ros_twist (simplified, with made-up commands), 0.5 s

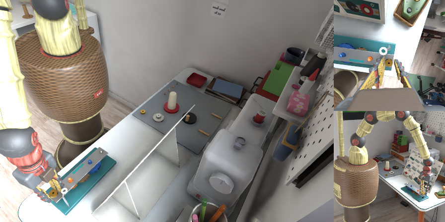R 398 -447 831, 0 0 -100, 12 -99 0, 30. Base. Camera 821 -559 1542, -29 64 -71, 87 49 8

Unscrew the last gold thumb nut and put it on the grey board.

twist: {linear: {x: 0.001, y: -0.001, z: 0.001}, angular: {x: 0.00, y: 0.00, z: 0.71}}
gripper: {position: 0.017}
cmd_vel: {linear: {x: 0.000, y: 0.000}, angular: {z: 0.000}}
